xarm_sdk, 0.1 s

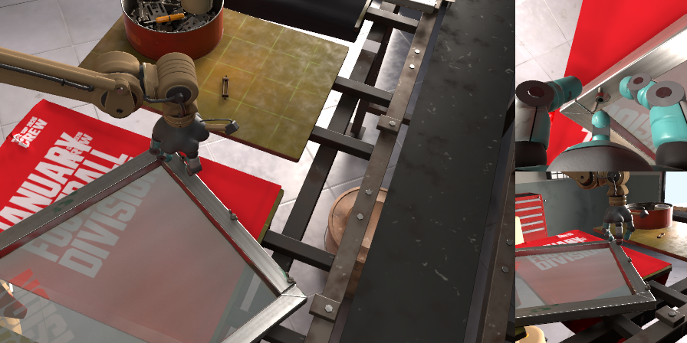R 732 -159 58, 0 0 -100, -80 -60 0, 45, tips 0 -33 120, 28 16 120, -28 16 119. Camera 542 -850 1001, 27 52 -81, 92 -39 6
arm.set_servo_cartesian([731.7, -159.5, 58.3, -179.9, -0.2, -53.0])
arm.set_gripper_position(287)
arm.move_thumb(0.0, -33.0, 119.8)
arm.move_index(28.3, 16.3, 119.6)
arm.move_middle(-28.3, 16.3, 119.2)

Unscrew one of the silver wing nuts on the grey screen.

arm.set_servo_cartesian([732.0, -159.5, 58.8, -179.9, -0.2, -52.8])
arm.set_gripper_position(288)
arm.move_thumb(0.0, -32.0, 119.8)
arm.move_index(28.0, 16.6, 119.6)
arm.move_middle(-28.0, 16.3, 119.3)
